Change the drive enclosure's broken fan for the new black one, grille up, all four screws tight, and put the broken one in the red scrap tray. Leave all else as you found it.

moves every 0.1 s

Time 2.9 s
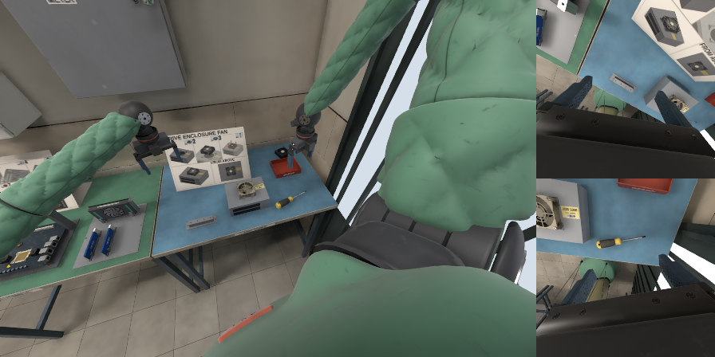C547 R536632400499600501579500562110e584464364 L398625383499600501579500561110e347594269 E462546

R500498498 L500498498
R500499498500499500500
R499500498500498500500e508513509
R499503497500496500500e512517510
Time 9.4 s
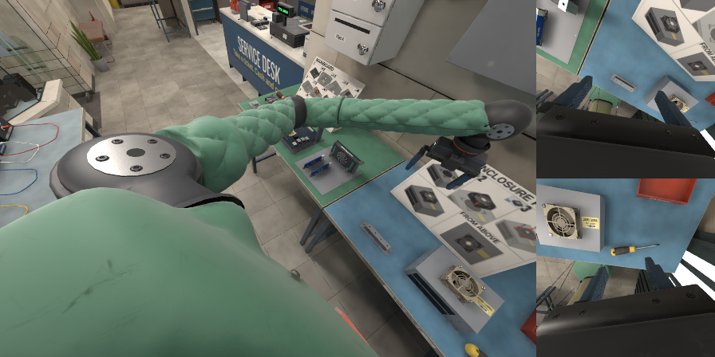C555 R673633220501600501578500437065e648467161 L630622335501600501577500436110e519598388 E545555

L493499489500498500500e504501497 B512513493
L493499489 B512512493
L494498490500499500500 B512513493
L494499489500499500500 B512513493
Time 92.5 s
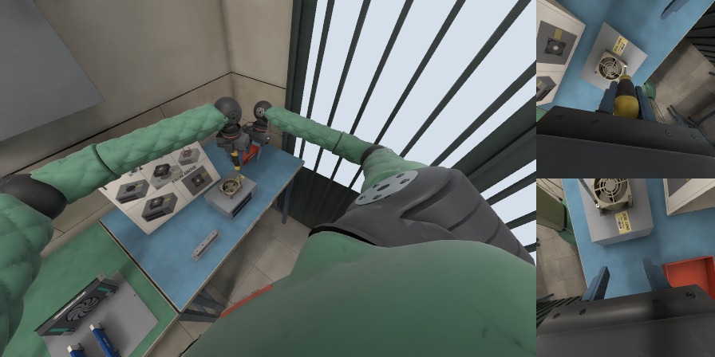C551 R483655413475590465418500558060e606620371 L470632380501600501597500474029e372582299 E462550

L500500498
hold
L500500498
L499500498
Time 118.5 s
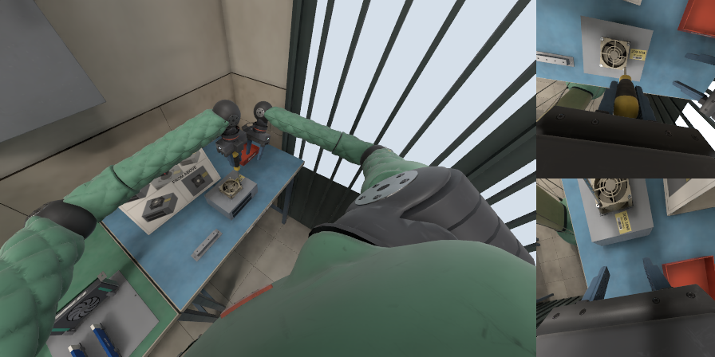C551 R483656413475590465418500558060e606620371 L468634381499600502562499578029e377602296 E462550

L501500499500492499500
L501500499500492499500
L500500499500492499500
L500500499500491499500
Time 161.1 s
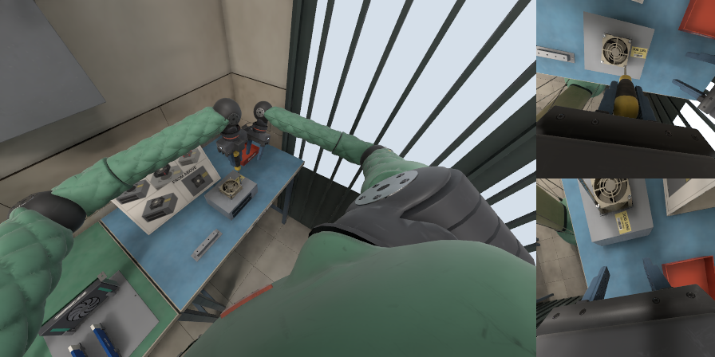C551 R483656413475590465418500558060e606620371 L469633380499600502567499575029e375595297 E462550

L501499498500550500500e499483506
L501497499500553500500
L501497498500552500500
L501498498500553500500
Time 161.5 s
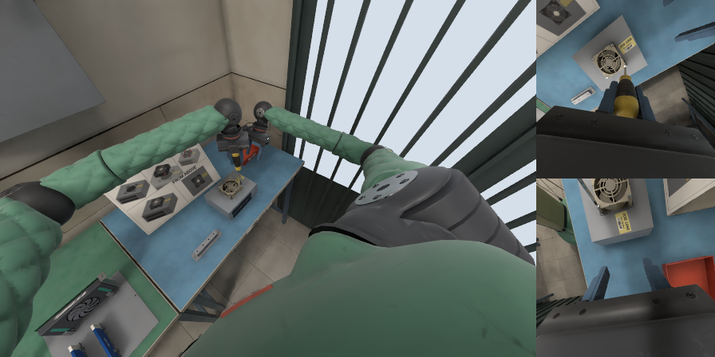C551 R483656413475590465418500558060e606620370 L470632380500600502600499506029e373588299 E462550

L500498498500552500500e500486505
L500498498500553500500
L500498498500554500500
L500498498500554500500
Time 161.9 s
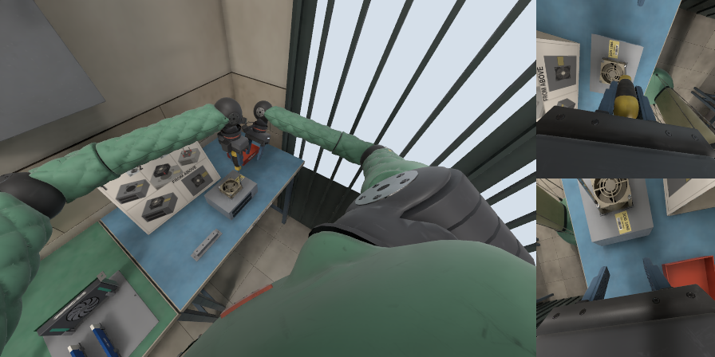C551 R483655413475590465418500558060e606620371 L470632380501600501575499433029e372581300 E462550

L501498498500554500500e502487504
L500498496501553500500
L499498496501553500500
L500498498500553500500
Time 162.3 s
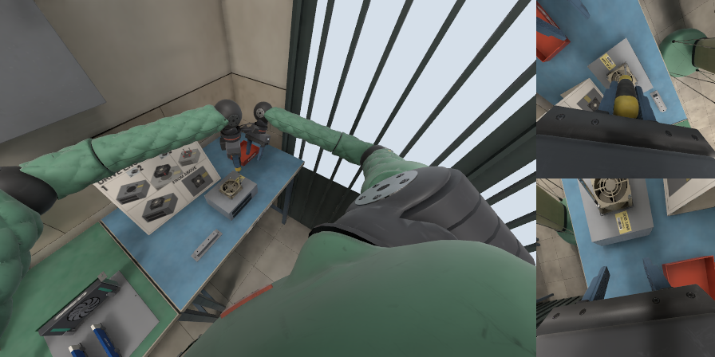C551 R483656413475590465418500558060e606620370 L470633379502600500505500400029e371577300 E462550

L500498498500554500500e503490505
L500499498500553500500
L498498497501554500500e502499502
L499497497501554500500
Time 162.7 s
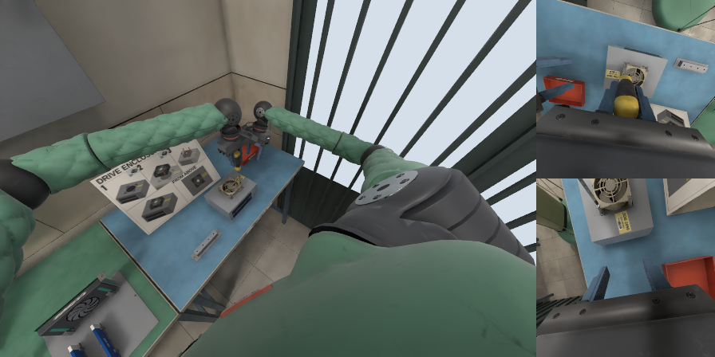C551 R483656413475590465418500558060e606620370 L470632378501600499433500426029e370572300 E462550

L499498498500554500500
L499498499500554500500
L499498499500553500500
L499498498501547500500
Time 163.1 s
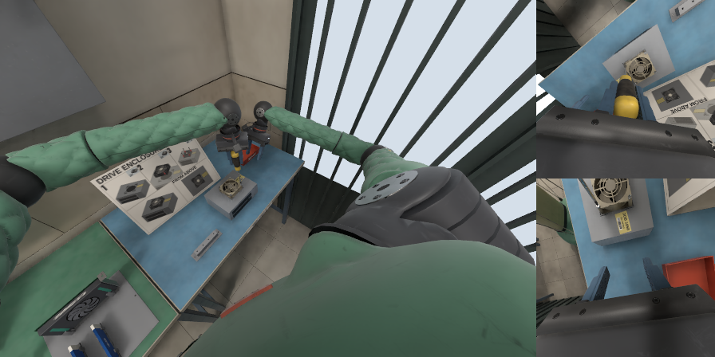C551 R483656413475590465418500558060e606620371 L469632378500600498400500495029e370570301 E462550

L500498498501536500500
L500498499500521500500
L500498498500509500500
hold
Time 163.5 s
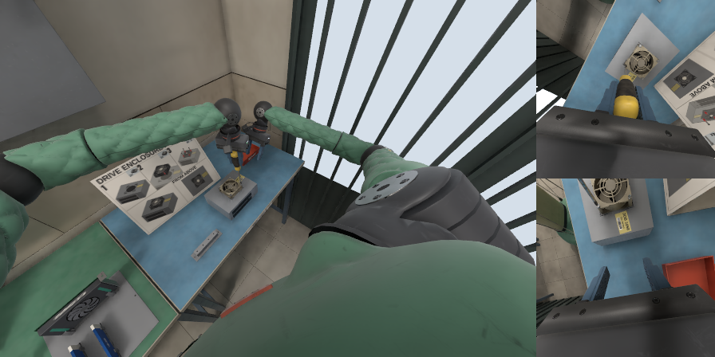C551 R483656413475590465418500558060e606620370 L469632378500600499403500522029e370569301 E462550

hold
hold
L499499498
L499501498
L500503497
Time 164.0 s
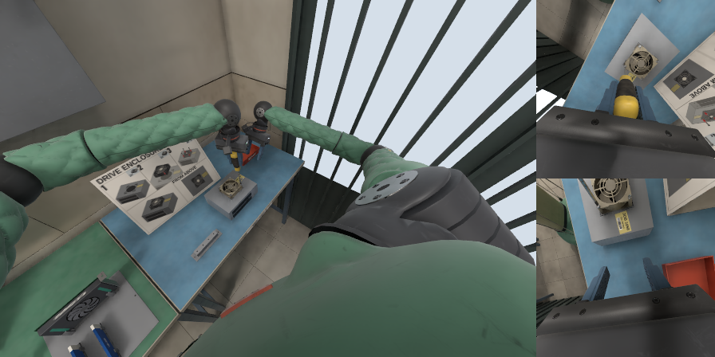C551 R483656413475590465418500558060e606620371 L469633378500600499402500522029e369569300 E462550

L500505498
L500505498
L500504498
hold
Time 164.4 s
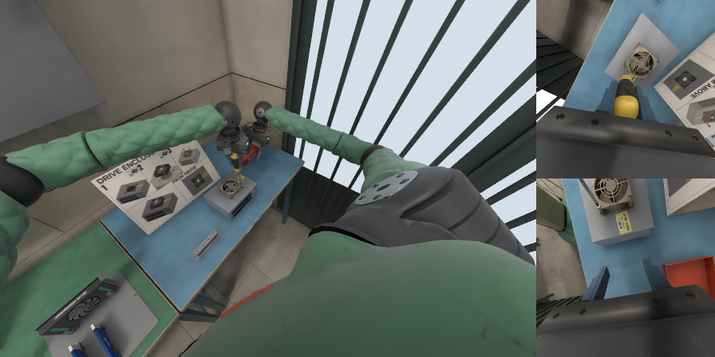C550 R483656413475590465418500558060e606620371 L469634379499600499402500522029e370570301 E462550

L499503499
L500502498500494500500
L500502498500484500500
L501502498500474500500
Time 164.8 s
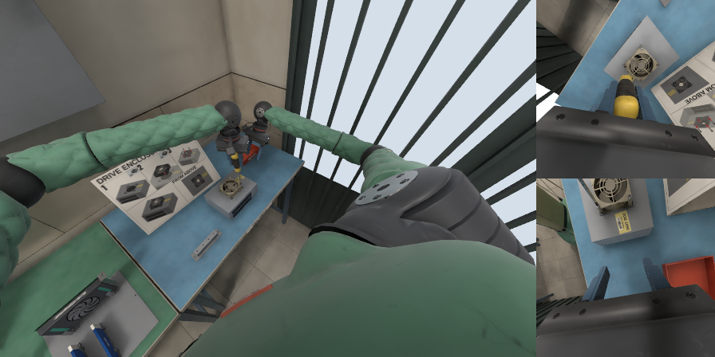C551 R483656413475590465418500558060e606620371 L469634378500600499400500507029e370570301 E462550

L501502498500467500500
L501501499500463500500
L500501499500462499500
L499501499500461499500
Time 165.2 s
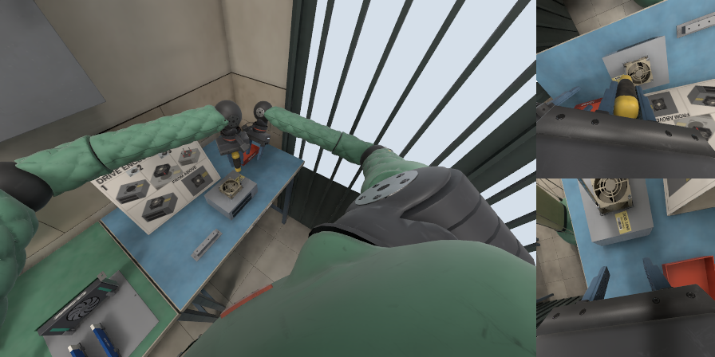C551 R483656413475590465418500558060e606620371 L470634378501600498411500455029e370574300 E462550

L501502497501462500500
L500501499500462500500
L501501499500462500500
L501502499500462500500
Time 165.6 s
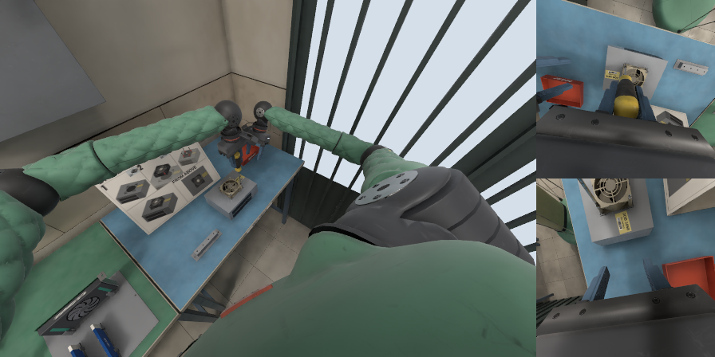C551 R483656413475590465418500558060e606620371 L470634378501600499448500414029e371578300 E462550

L500502499500461500500
L499502499500462499500
L500501499500462500500
L500502499500462500500
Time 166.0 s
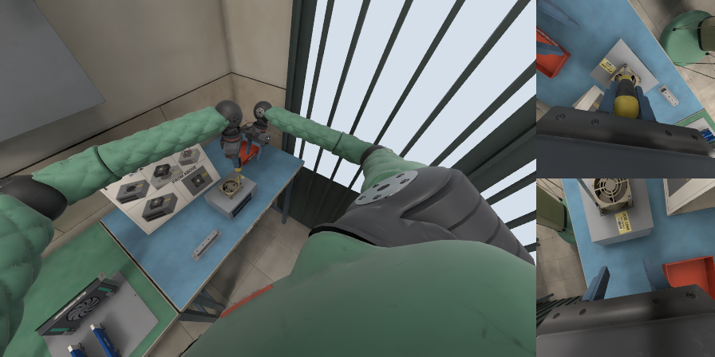C551 R483656413475590465418500558060e606620371 L471634379501600500502500400029e372583299 E462550

L500502499500462500500
L500502499500463500500
L500501499500462500500
L499501499500461499500
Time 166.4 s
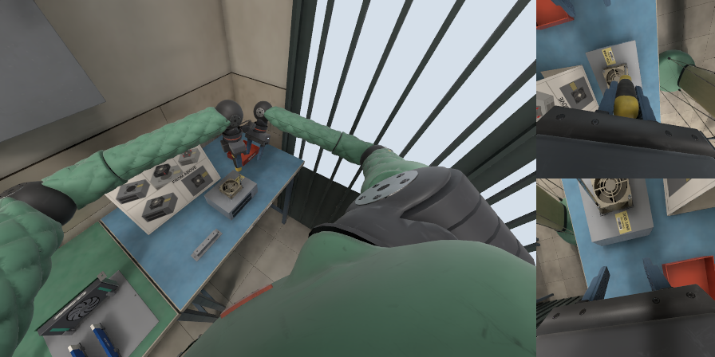C551 R483656413475590465418500558060e606620371 L471634380501600501554500416029e373588299 E462550

L499502499500462499500
L498502499500462499500
L500502499500462500500
L500501499500462500500
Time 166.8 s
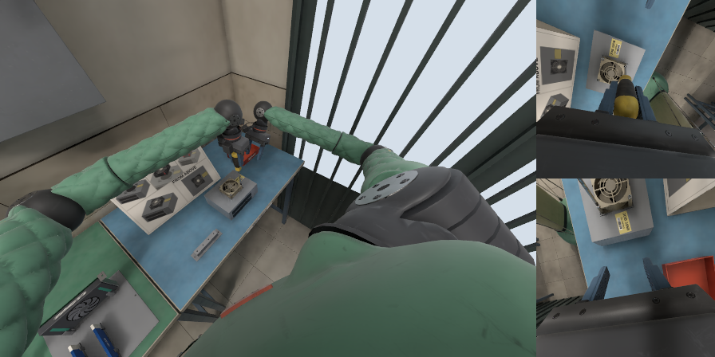C551 R483656413475590465418500558060e606620371 L471634380501600501590500456029e375594298 E462550

L500501499500461500500
L498502499500461499500
L498502499500462499500
L498501498500462499500
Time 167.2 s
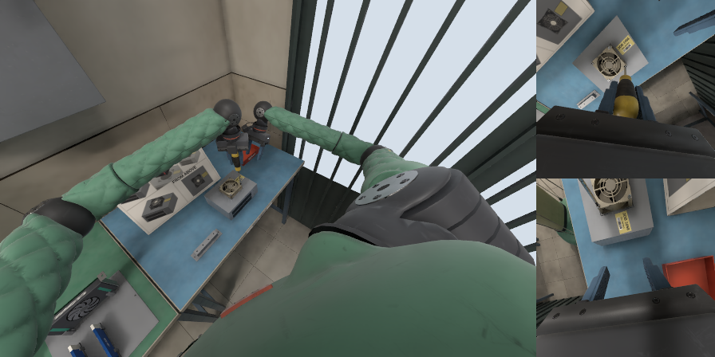C551 R483656413475590465418500558060e606620371 L470634381501600501599499511029e377600297 E462550

L500501497501462500500
L499501498500462500500
L500502498500462500500
L500501498500461500500
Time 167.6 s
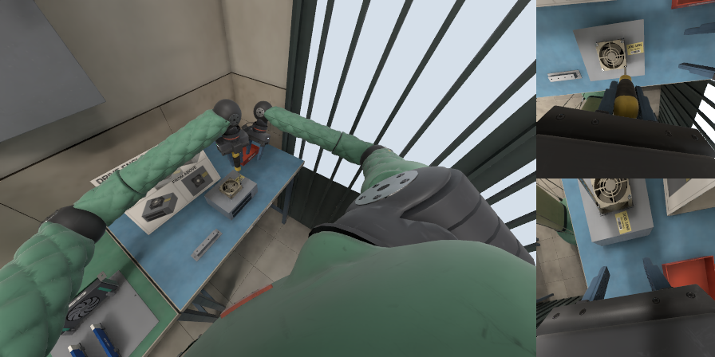C551 R483656413475590465418500558060e606620371 L469634380499600501578500562029e380607295 E462550

L500501498500461500500
L499502498500463499500
L499501497501465499500
L499501497501470499500
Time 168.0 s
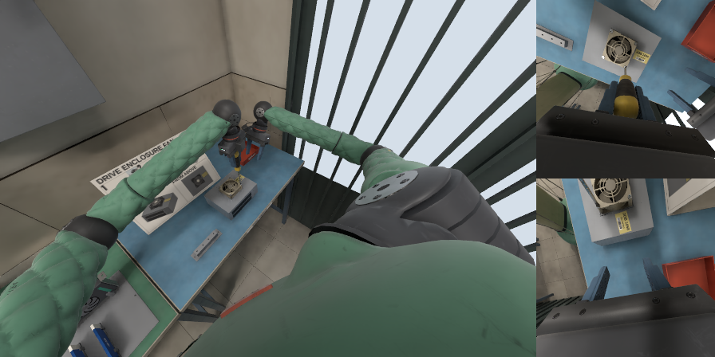C551 R483656413475590465418500558060e606620371 L469634380499600501536500593029e384615294 E462550

L499501498500478499500
L500501499500489500500
hold
L500501497501499500500
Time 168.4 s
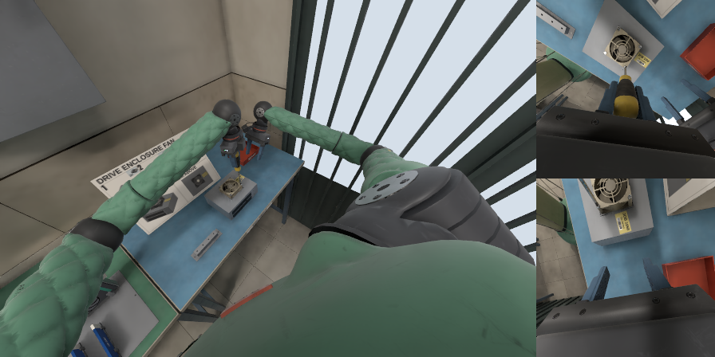C551 R483656413475590465418500558060e606620371 L469634380498600500523500597029e387618293 E462550

L500501497
hold
L500498498
L500497499e499491505
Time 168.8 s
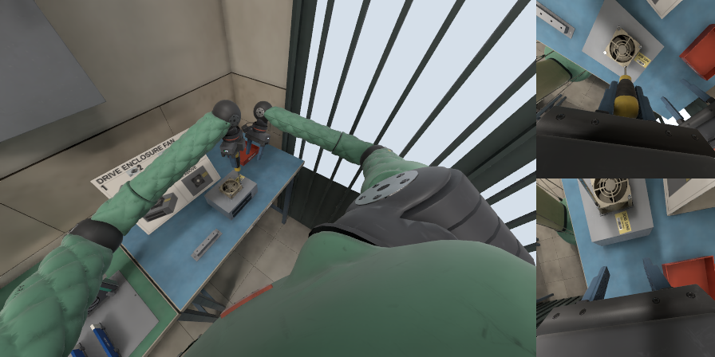C551 R483656413475590465418500558060e606620371 L469633380499600501522499598029e386619293 E462550

L500495499e495486506
L500493499e495484506
L501494499500505500500e491479507
L500495499500515499500e485465510
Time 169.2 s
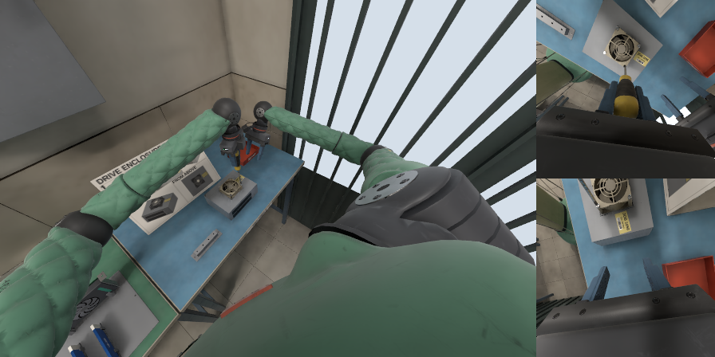C551 R483655413475590465418500558060e606620371 L469632380499600501528499596029e383612294 E462550

L500498499500527500500e480453511
L499497499500536500500e485458510
L500498499500543500500
L500498499500547499500
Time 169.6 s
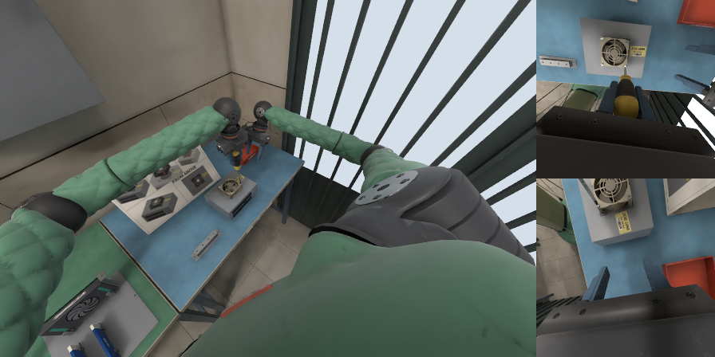C551 R483655413475590465418500558060e606620371 L469632380499600501575499566029e375596297 E462550

L502497499500550500500e499482506
L501498499500552500500
L501498498500553500500
L501499498500552500500
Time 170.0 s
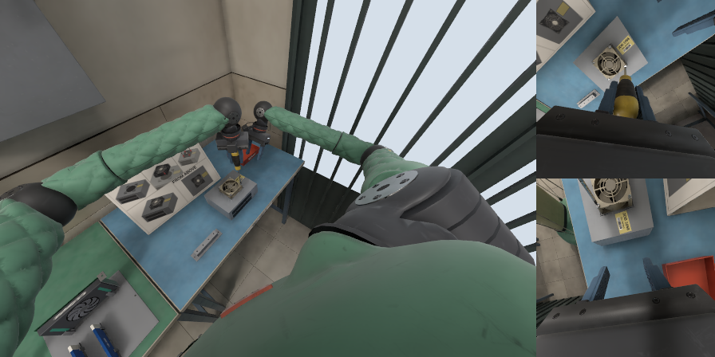C551 R483656413475590465418500558060e606620371 L470632380501600501600499495029e373589298 E462550

L501498497501552500500e500484505
L501498496501552500500
L501497497500553500500
L500498497500553500500
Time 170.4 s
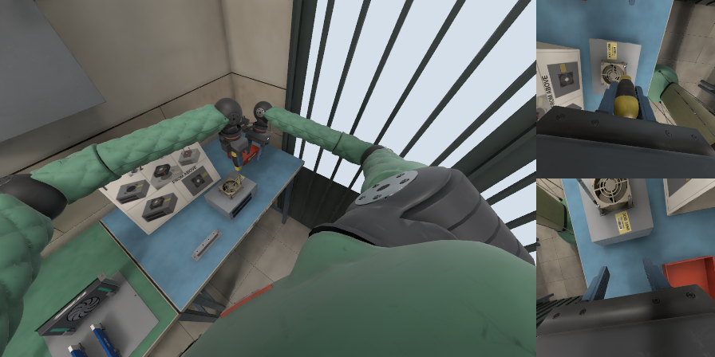C551 R483656413475590465418500558060e606620371 L471632379502600501568499426029e372582299 E462550

L500498498500552500500
L500498498500553500500e502487505
L500498498500552500500
L499498496501554500500
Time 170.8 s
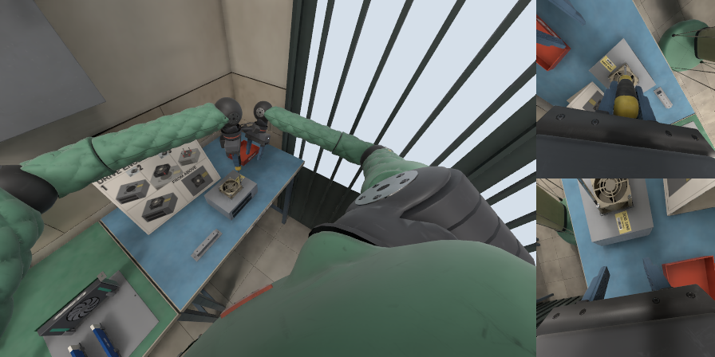C551 R483656413475590465418500558060e606620370 L471632379502600499495499400029e371576300 E462550

L499498495501552500500
L498498496501552500500e502490504
L499498498500553500500
L499498499500553500500
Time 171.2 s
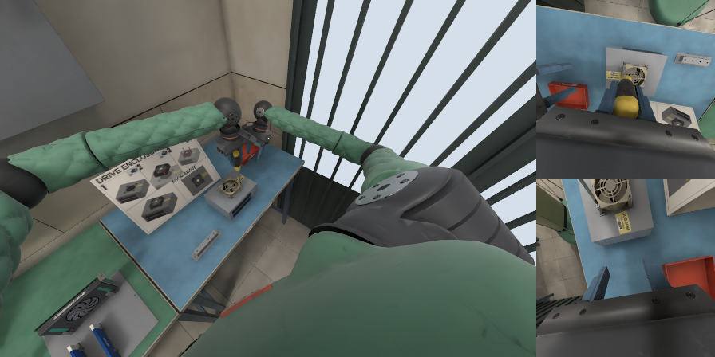C551 R483655413475590465418500558060e606620371 L470631378501600499427500432029e370571300 E462550

L500498499500553500500
L499498498501553500500e503492503
L499498497501551500500
L498498497501542500500
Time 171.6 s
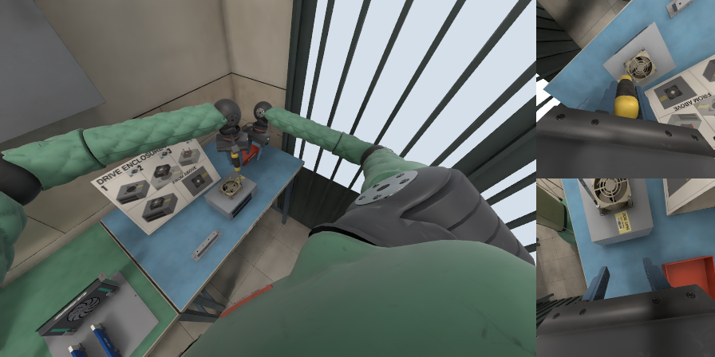C551 R483656413475590465418500558060e606620370 L469632378500600499400500501029e369568300 E462550

L499499498500531500500
L500498499500516500500
hold
L500498499500501500500
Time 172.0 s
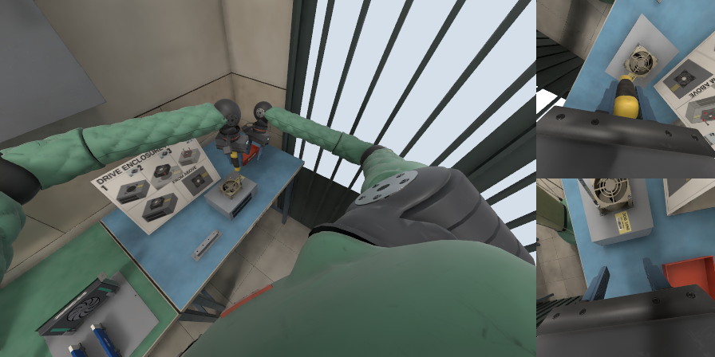C551 R483656413475590465418500558060e606620370 L469632378500600499402500522029e369568301 E462550

hold
hold
hold
L501500498
L501502497
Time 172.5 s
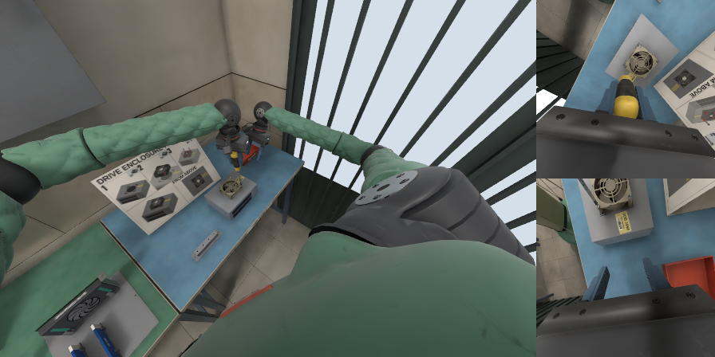C551 R483656413475590465418500558060e606620370 L469633378500600499403500522029e370568301 E462550

L501504497
L500505498
L500504498
L500503498
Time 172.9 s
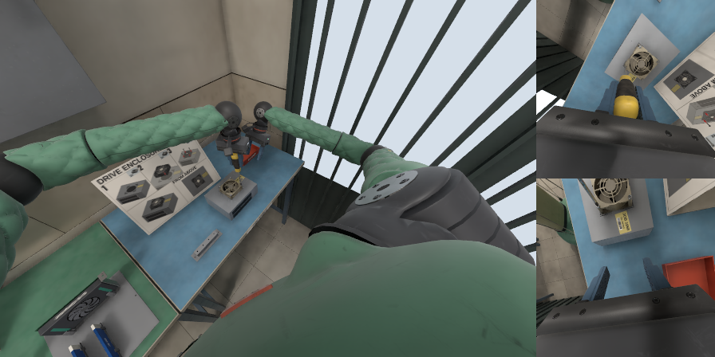C551 R483656413475590465418500558060e606620371 L469634378499600499403499522029e370568301 E462550

hold
L500502498500498499500
L500502498500490499500
L501502498500480499500
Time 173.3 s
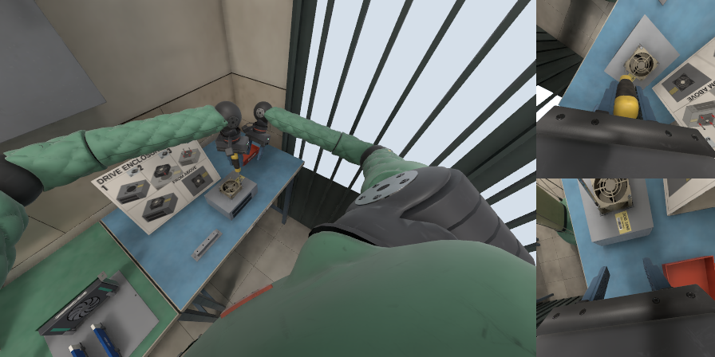C551 R483656413475590465418500558060e606620371 L469634378499600499401500512029e370569301 E462550

L502502498500471500500
L502502498500465500500
L501502498500463499500
L500501498500462498500
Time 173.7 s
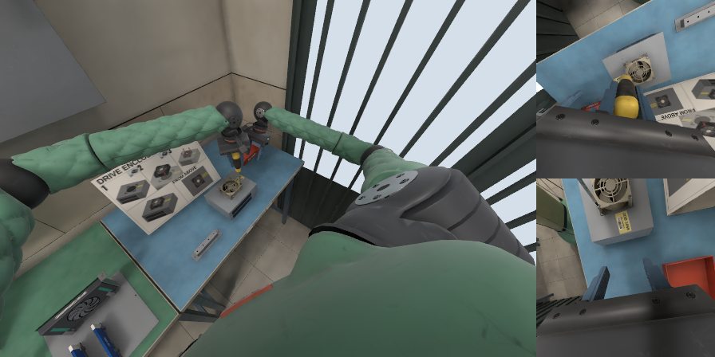C551 R483656413475590465418500558060e606620371 L470634378500600499407499462029e370572301 E462550

L501501498500462499500
L501501498500462499500
L501501498500462499500
L501501499499463499500
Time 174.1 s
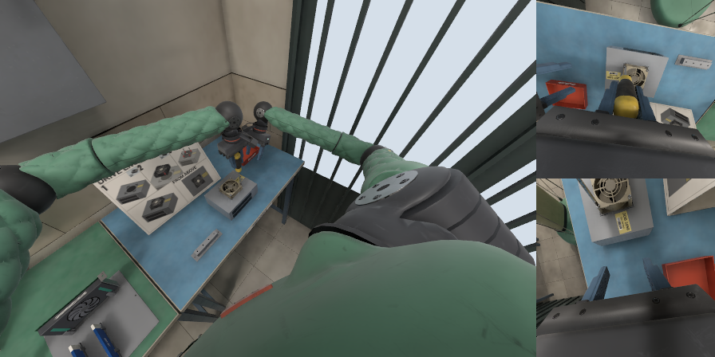C551 R483656413475590465418500558060e606620371 L471634378501600500441500419029e371576300 E462550

L501501499499462499500
L501502498500462499500
L501502498500462499500
L500501500499462499500
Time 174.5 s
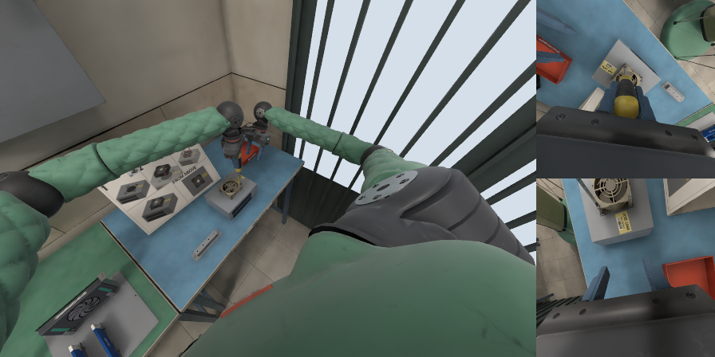C551 R483656413475590465418500558060e606620371 L471634379500600501493501400029e372580300 E462550

L499501499499461498500
L499502498500462498500
L500502498500462499500
L500501499499461499500
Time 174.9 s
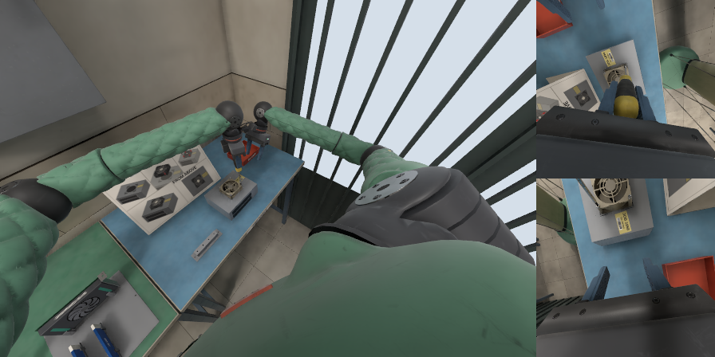C551 R483656413475590465418500558060e606620371 L471634379501600502546501411029e373586299 E462550

L500501499499462499500
L500502499499462499500
L500502499499462499500
L500502498500462499500
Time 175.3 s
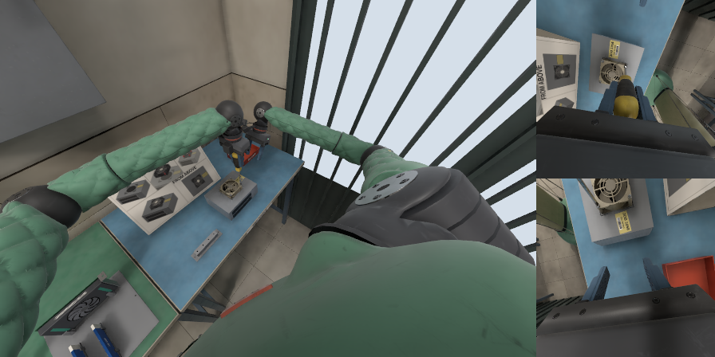C551 R483656413475590465419500558060e606620371 L471634380500600502586501450029e374591299 E462550

L500501498500462499500
L499501497500462498500
L499501499499462498500
L499502498499462498500
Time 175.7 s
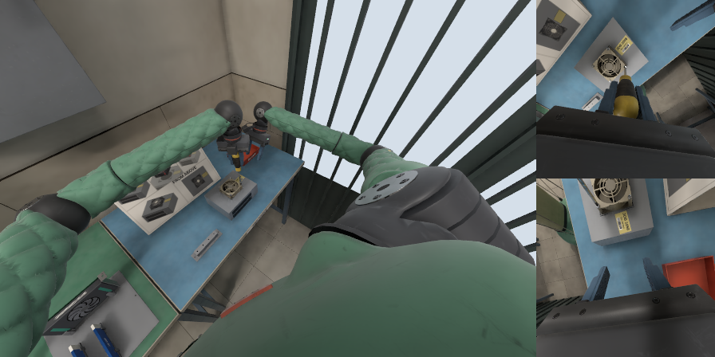C551 R483656413475590465418500558060e606620371 L470634380500600502600500503029e376597297 E462550

L500502499499462499500
L500501497500462499500
L500501497500461499500
L499501497500462498500
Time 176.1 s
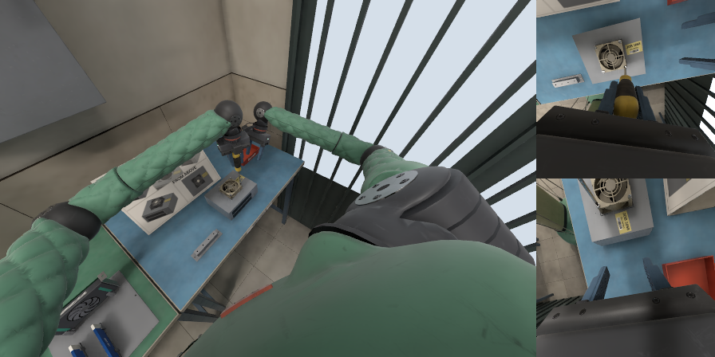C551 R483656413475590465418500558060e606620371 L470634380498600502583500555029e379604296 E462550

L499502498499461498500
L499502498499462498500
L501501497500462499500
L501501497500466499500
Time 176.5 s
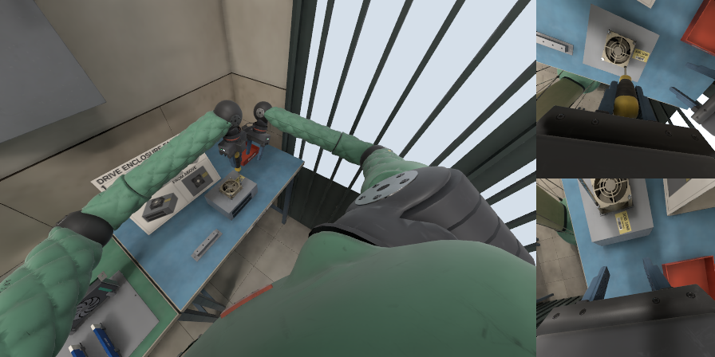C551 R483656413475590465418500558060e606620371 L469634380497600502542500591029e383612294 E462550

L499501497500472498500
L500501497500483498500
hold
hold
